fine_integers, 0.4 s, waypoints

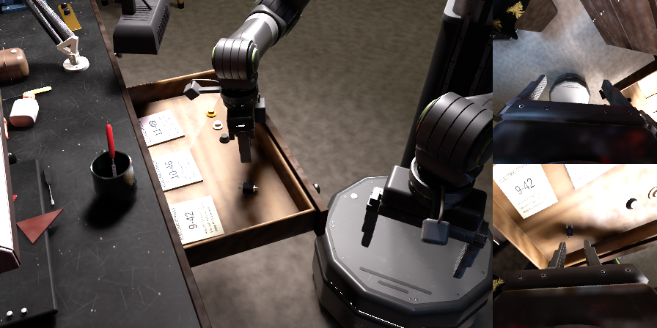R 373 -358 105, -2 9 -100, -91 -40 -2, 34. L 600 -14 245, 0 0 -100, 0 -100 0, 110. Camera 1065 -46 807, -65 -29 -70, -41 91 0
37254,-35849,10471,-25798,16809,987,3441,60017,-1351,24506,-31397,-13,30,11000

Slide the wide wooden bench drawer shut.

32577,-34612,11126,-27146,15842,-396,2441,60015,-1367,24500,-31407,-11,17,11000
